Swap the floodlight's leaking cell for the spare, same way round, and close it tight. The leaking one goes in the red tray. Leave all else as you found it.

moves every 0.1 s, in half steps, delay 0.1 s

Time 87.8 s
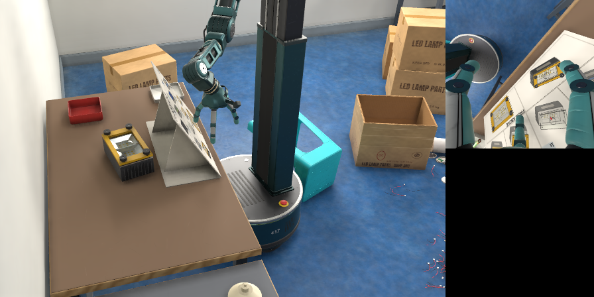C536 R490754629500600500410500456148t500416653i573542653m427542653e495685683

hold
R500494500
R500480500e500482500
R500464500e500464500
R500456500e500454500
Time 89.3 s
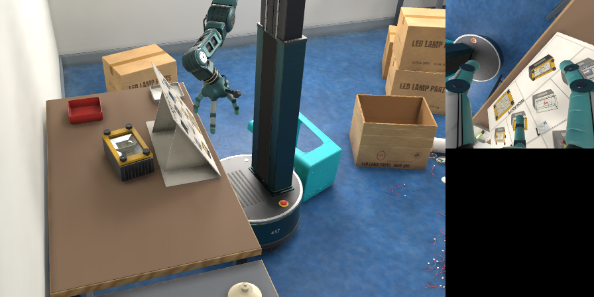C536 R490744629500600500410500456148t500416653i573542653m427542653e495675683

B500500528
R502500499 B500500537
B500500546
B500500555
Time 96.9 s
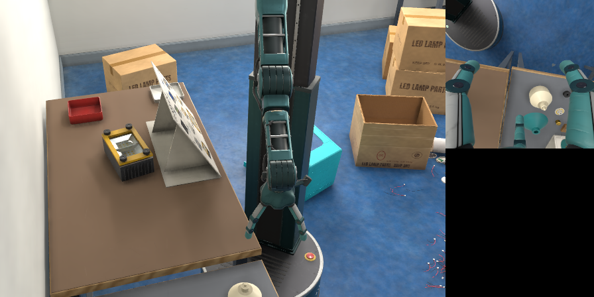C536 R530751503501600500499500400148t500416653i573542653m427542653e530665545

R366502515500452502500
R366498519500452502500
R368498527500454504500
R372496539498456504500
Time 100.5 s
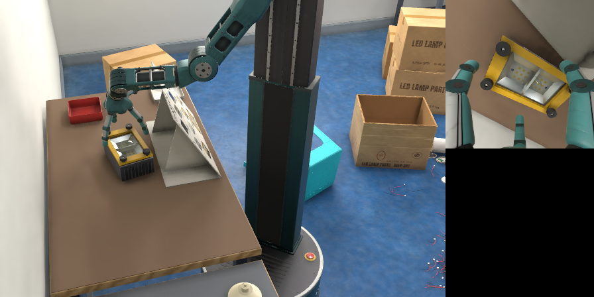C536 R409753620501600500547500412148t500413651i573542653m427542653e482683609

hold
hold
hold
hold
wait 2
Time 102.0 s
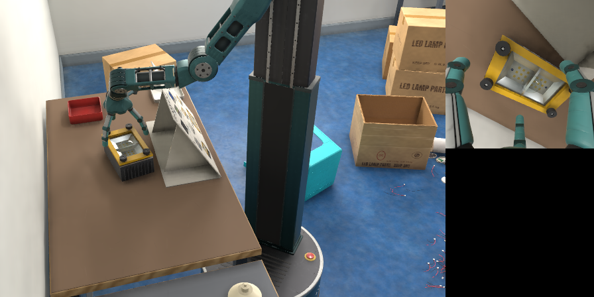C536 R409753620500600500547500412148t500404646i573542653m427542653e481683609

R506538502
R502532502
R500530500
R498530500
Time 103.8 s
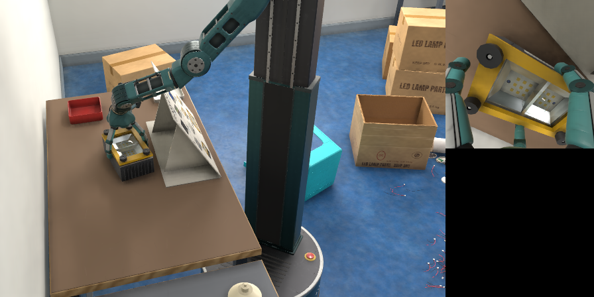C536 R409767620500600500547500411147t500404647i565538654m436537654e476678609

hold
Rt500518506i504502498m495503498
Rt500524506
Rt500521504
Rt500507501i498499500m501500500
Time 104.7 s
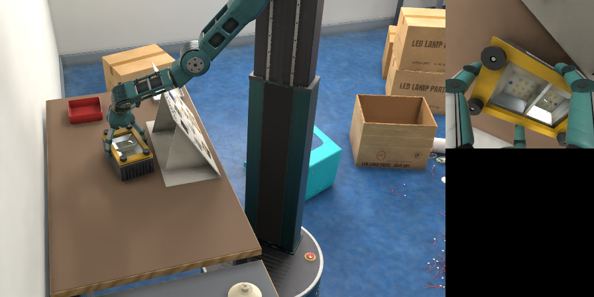C536 R409767622499600500546501411133t500423653i565537653m436537654e476678609

R504502492i444467493
R504502492m555468493
R504502494
hold
hold
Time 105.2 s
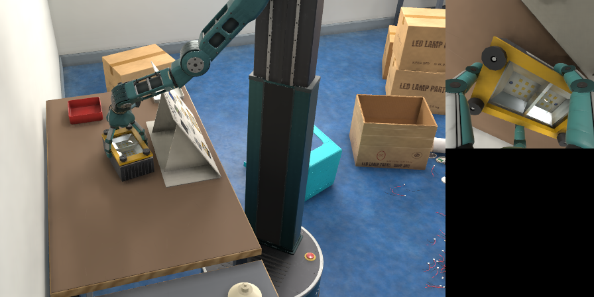C536 R409767622499600501546501411132t500424653i564537653m436537654e476678609

Rt500496500
Rt500495500
Rt500495500
Rt500499500
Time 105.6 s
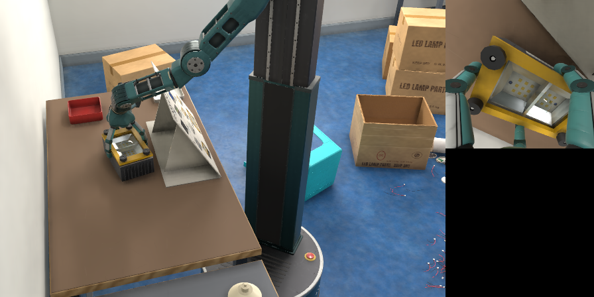C536 R409767621499600501546501411135t500420653i564537653m437537654e476678609

Rt500502500
Rt500503500
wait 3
R502498494
R502492494
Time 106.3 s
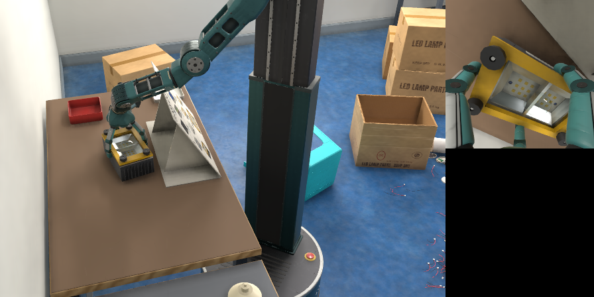C536 R409767621500600500546500411135t500420653i564537653m437537654e476678609

R502488494t500503501
R502484494t500505501
R502480494t500507501
R500476496t500508501
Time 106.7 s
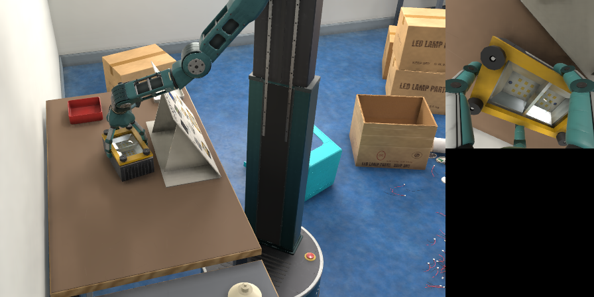C536 R409767621500600501546501411134t500421653i564537654m436537654e478680609

R498470498
R496468500t500508502
R496474500
R498470500
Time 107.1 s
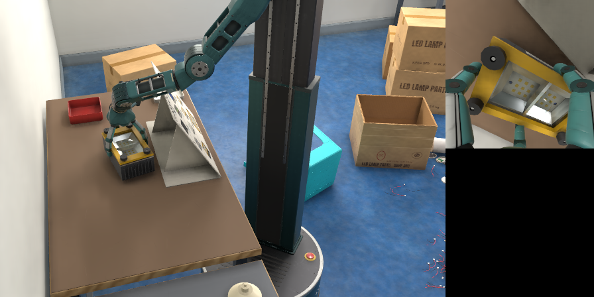C536 R410764621499600502546502411134t500422653i564537654m436537654e480681609

hold
hold
hold
hold
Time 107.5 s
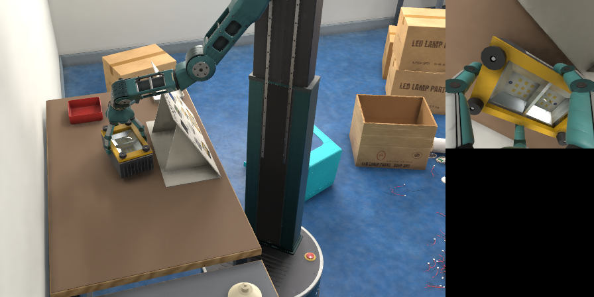C536 R409762621499600502547502412134t500422653i564537654m436537654e480682609

hold
hold
hold
hold
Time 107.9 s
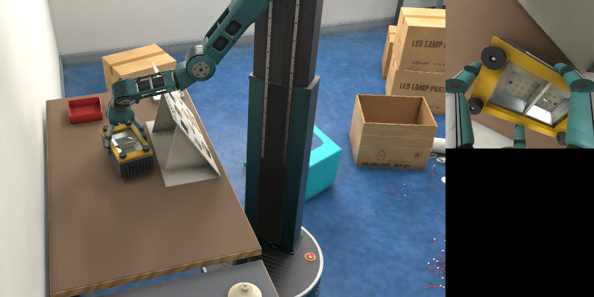C536 R409762621499600502547502412134t500422653i564537654m436537654e480682609

hold
hold
hold
hold
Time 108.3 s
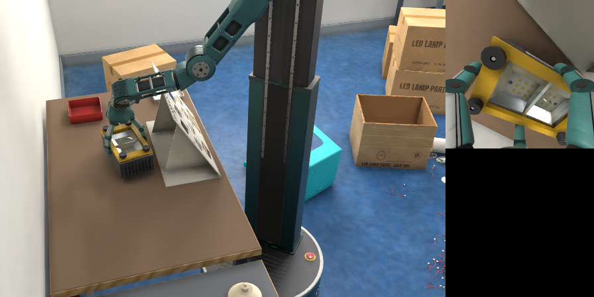C536 R409762621499600502547502412134t500422653i564537654m436537654e480682609

hold
hold
hold
hold
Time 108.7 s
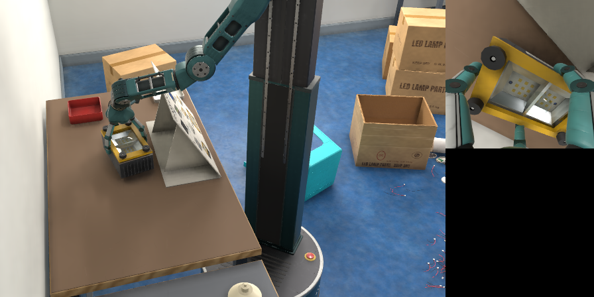C536 R409762621499600502547502412134t500422653i564537654m436537654e480682609

hold
hold
hold
hold
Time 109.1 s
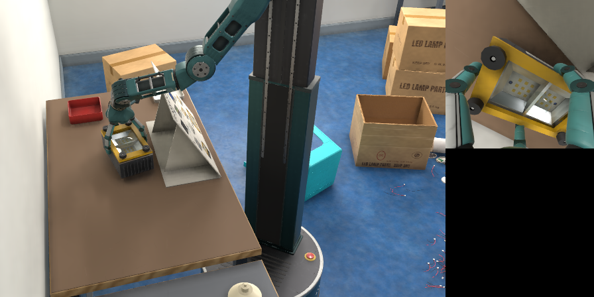C536 R409762621499600502547502412134t500422653i564537654m436537654e480682609

R504486478
R504486454
R503486432
R503486424
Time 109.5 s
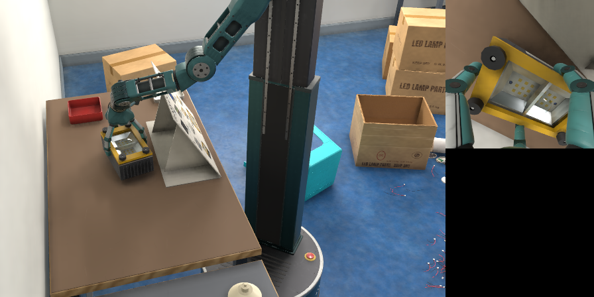C536 R409762616499600502547502412134t500422653i564537654m436537654e480682607

R505486420494498498500
R507488420492498496500
R507486422494494496500
R509486422496492498500
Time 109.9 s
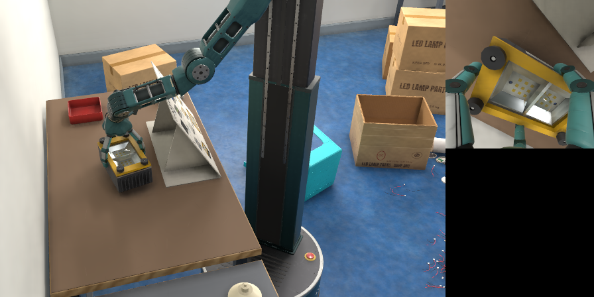C536 R410762600499600501547501412134t500422653i564537654m436537654e479679599

R513486422496486498500
R517486422494482498500
R521486424494476498500
R523486426494474498500
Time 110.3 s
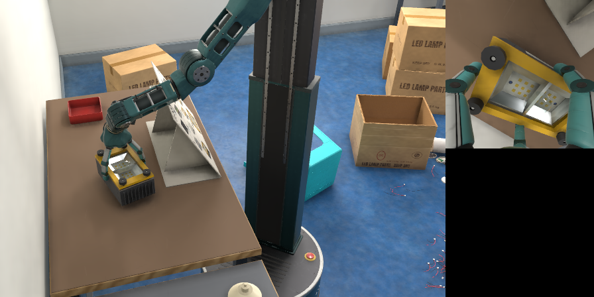C536 R412762583500600501555501417134t500422653i564537654m436537654e479677591

R527488426494470498500
R531488428496466498500
R535486430496464498500
R539486432496466498500
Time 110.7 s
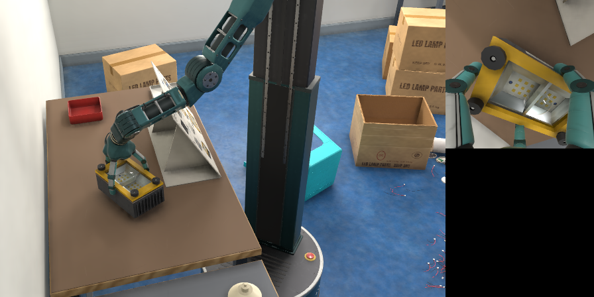C536 R418762568499600501572501431134t500422653i564537654m436537654e484680586

R541486432496466498500
R545486434496466498500
R547486438496466496500
R551486442496468496500
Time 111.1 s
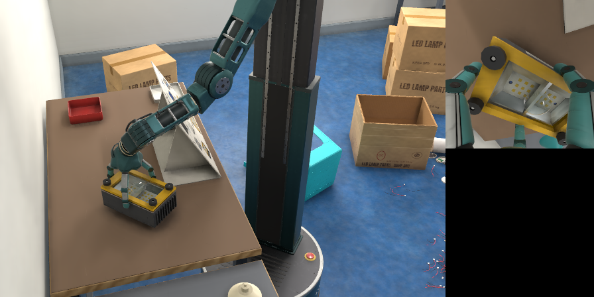C536 R426762553499600501587502451134t500422653i564537654m436537654e492683583

R553486444496470496500
R557486443496470498500
R558486445496468498500
R558486445496468496500
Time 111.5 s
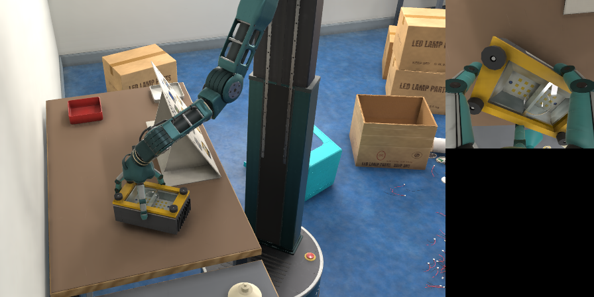C536 R437762541498600500596502473134t500422653i564537654m436537654e500686582

R556486446498468496500
R554488448498470496500
R540498464498480496500
R526506480498488496500
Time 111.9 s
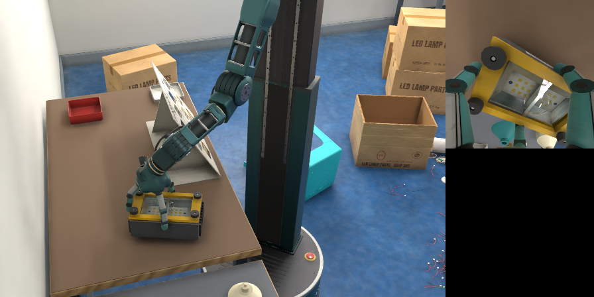C536 R449763529498600500600502496134t500422653i564537654m436537654e506688580

R510508494
R502504498
hold
R500490502
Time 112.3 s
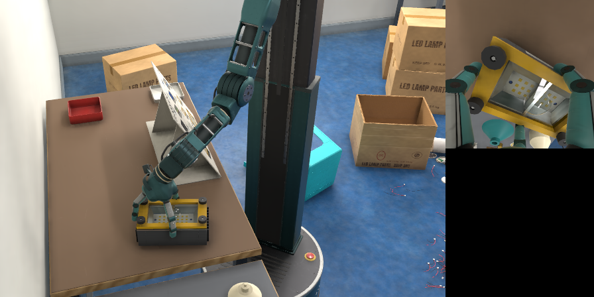C536 R452766526498600499600502502133t500422653i564537654m436537654e506687578

R500490502498500496500
hold
hold
R502502502502500498500t500500501i457475499m542476499
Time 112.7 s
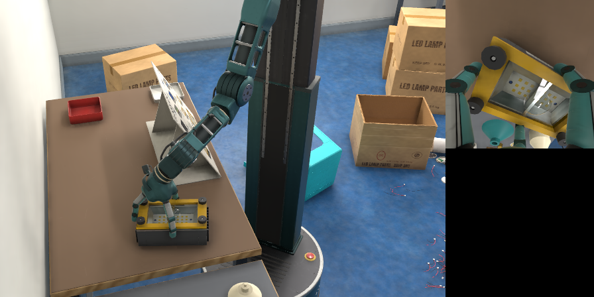C536 R452766526499600499600501502133t500422653i564537654m436537654e506687578

Rt500500501i485492503m514492503
Rt500500499i500500501m500500501
Rt500500499i501500500m499500500
Rt500498499i501500500m499500500
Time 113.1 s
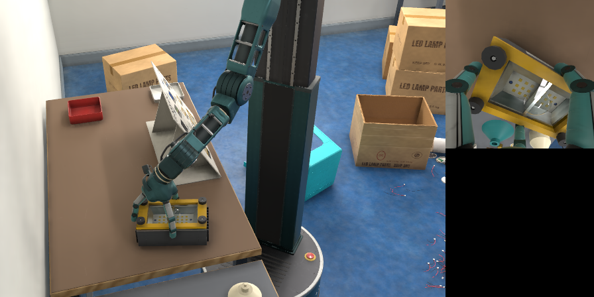C536 R452766526498600500600502502137t500421653i565538654m435538654e506686577

R502502504t500497500i501500500m499500500
Rt500494500i503502500m497502500
Rt500496500i505503500m495503500
Rt500499500m495503499
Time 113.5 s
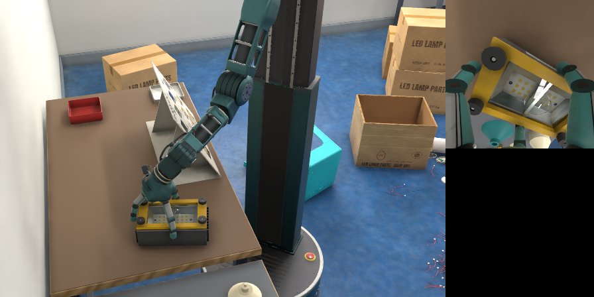C536 R452767526499600500600501502144t500417652i568539653m431540653e505686577

Rm496502499
R500498500
R500480500
R502460500i500500499m501500500
R502450500
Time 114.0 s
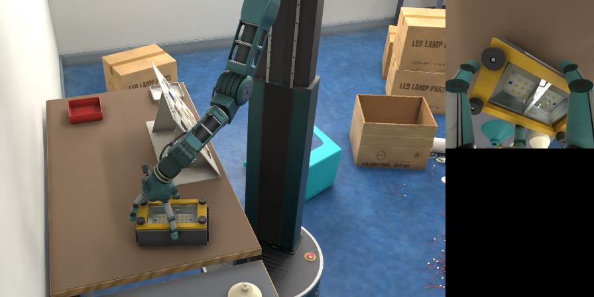C536 R452765526499600500600501502148t500416652i573542653m425543652e506686578

R502448500m501499500
R500444500
R500446500500506500500
R506460500500534500500
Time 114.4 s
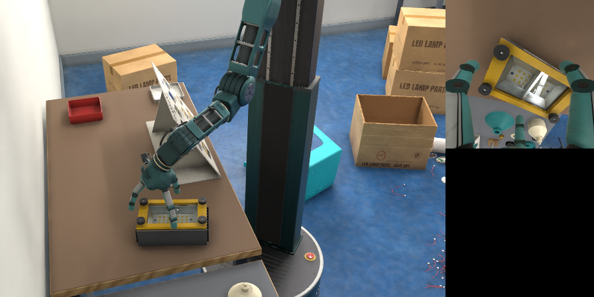C536 R452754526499600500600501502148t500416652i572542652m427542652e508688580

R514476498500566500500
R520490498500590500500
R522498496500600498500
R522500496500606498500
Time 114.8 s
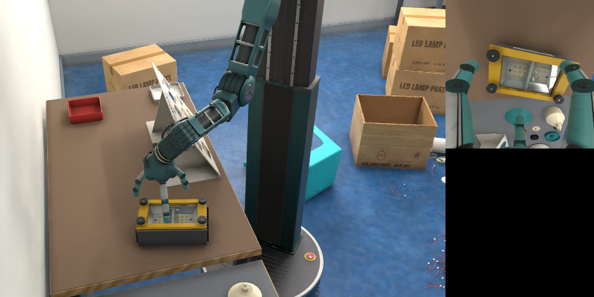C536 R455748526499600499592501462148t500416652i572542652m427542652e507686575

R522498496502606498500
R522500498506602498500
R522500498508600496500
R520500500508592496500
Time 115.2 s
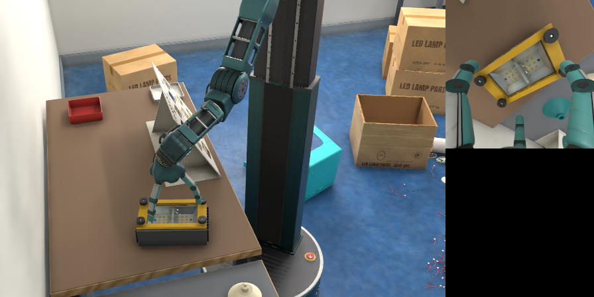C536 R459749525500600501541501409148t500416652i572542652m427542652e500676564

R518502500506584498500
R518502500504580500500e454420460
R518500502502574502500e468452482
R518500502502570502500e482488506
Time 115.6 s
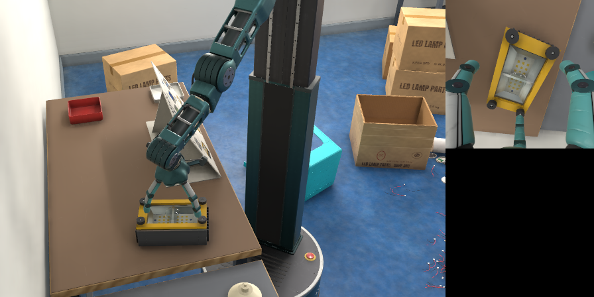C536 R464749525502600504479505402148t500416652i572542652m427542652e491660553

R516502502502568502500e484498510
R512502502502554500500e488500508
R506500500502528500500
hold
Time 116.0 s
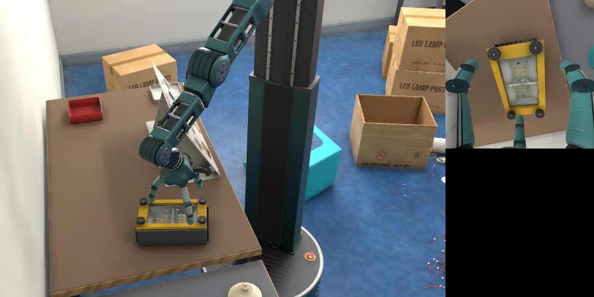C536 R467749525502600505437505423148t500416652i572542652m427542652e487658554

hold
R500500492494508502500t500503500i497499500m502499500e516542526
R502500492494512504500t500508500i493496500m507496500e522560536
R504500498496508502500t500512500i489494500m511494500e516540524
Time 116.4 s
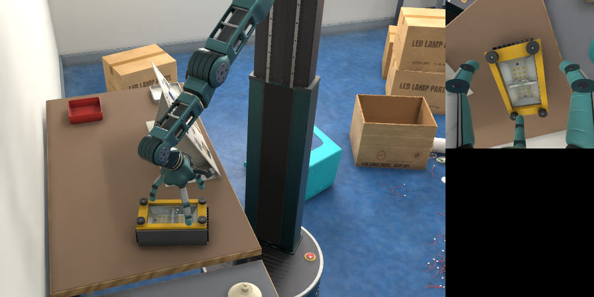C536 R467749524502600504432504426148t500417652i572541652m428542652e488661556

Rt500510500i490494500m510494500
Rt500507500i490494500m510494500
Rt500505500i490494500m510494500
Rt500505500i489494500m510494500
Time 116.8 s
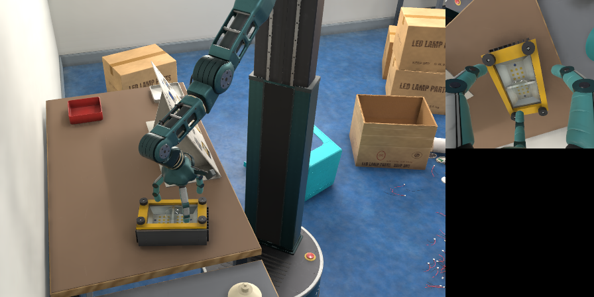C536 R467749524501600502430502429121t500430653i559534652m441534653e490666559

Rt500506500i490494500m510494500
Rt500508500i489494500m510494500
Rt500509500i489494500m510494500
Rt500509500i490494500m510494500
